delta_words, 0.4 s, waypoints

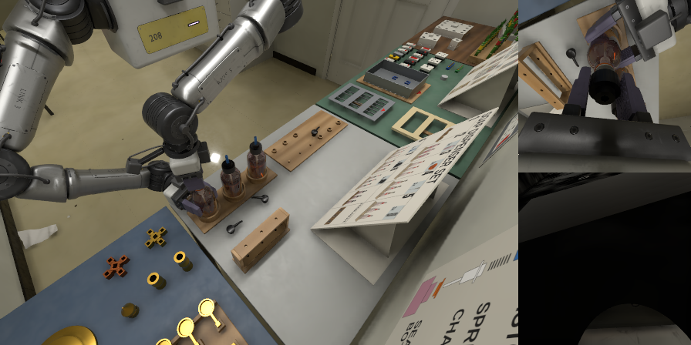R -164 539 338, 85 0 -52, 52 0 85, 56. L -166 435 337, 0 100 0, -24 0 97, 34. Base. Camera 608, -3 78 63, 100 3 0

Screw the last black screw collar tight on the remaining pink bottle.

R down 1 away 1 tipaway 0 close 10 L right 1 down 10 close 10 B500500500
